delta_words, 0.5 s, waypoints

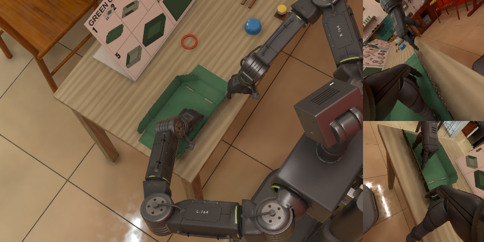R 83 1661 717, 34 94 -4, -93 34 11, 61, tips 12 -11 103, 13 89 104, 5 37 62, -8 34 55, -18 33 50. L -86 1700 625, 0 100 1, -59 1 -81, 63, tips 12 13 102, 13 -89 104, 5 -37 63, -9 -34 56, -18 -33 50. Base. Camera 1709, -7 93 36, 100 8 0

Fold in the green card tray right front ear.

R left 56 up 10 away 15 ccw 2 open 1t500500500i500500500m500500500r501500500l501500500 L left 1 down 12 near 2 tipaway 0 close 15t500493501i501512504m500500500r500500500l500500500 B500500500
